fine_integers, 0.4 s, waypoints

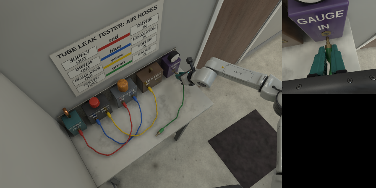R 997 -187 60, 64 -1 -77, -1 -100 0, 14. Camera 626 328 1041, 37 -25 -90, -58 -82 -1
99729,-18703,5980,29456,-134,10735,1441

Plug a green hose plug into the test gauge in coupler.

100406,-18539,5968,29455,-155,10732,32
